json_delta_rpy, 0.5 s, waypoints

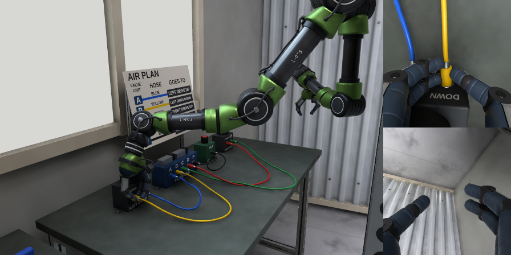R 282 -529 163, 19 -29 -94, 86 51 1, 45, tips 0 -32 146, 12 31 147, -12 30 146. L 586 509 53, -1 -9 -100, 14 99 -9, 7, tips 0 12 144, 12 -12 146, -12 -13 146. Base. Camera -42 1196 516, 50 -83 -25, -86 -52 -2

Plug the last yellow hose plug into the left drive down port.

{"right": {"position": {"x": -0.6, "y": -0.2, "z": 0.0}, "rotation": {"roll": 0.1, "pitch": -0.1, "yaw": 0.0}, "thumb": {"thumb_x": 0.0, "thumb_y": -0.1, "thumb_z": 0.0}, "index": {"index_x": 0.0, "index_y": 0.1, "index_z": -0.1}, "middle": {"middle_x": 0.0, "middle_y": 0.1, "middle_z": -0.1}}, "left": {"position": {"x": -0.3, "y": -1.4, "z": 0.0}, "rotation": {"roll": -0.1, "pitch": 0.0, "yaw": 0.0}, "grip": 0.16, "thumb": {"thumb_x": 0.0, "thumb_y": 9.4, "thumb_z": 2.1}, "index": {"index_x": 0.0, "index_y": -7.8, "index_z": 0.4}, "middle": {"middle_x": 0.0, "middle_y": -7.3, "middle_z": 0.0}}, "base": {"forward": -0.6, "left": -0.1, "turn_left": 0.1}}
